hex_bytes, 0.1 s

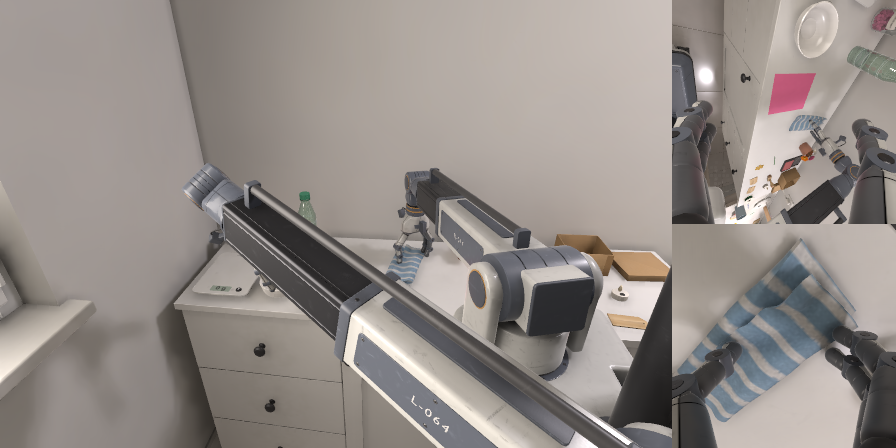R 209 660 1053, -2 100 0, 88 2 47, 83, tips 0 -49 146, 12 53 146, -12 48 147. L -154 439 728, 29 83 47, -8 -47 88, 126, tips 0 75 145, 12 -74 147, -12 -74 147. Camera 1478, -2 46 89, 100 5 0

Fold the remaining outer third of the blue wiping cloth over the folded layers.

8007F17FF8008008004C48007F28008008157FD80080E800800800800800800800000800800800800800800800800800
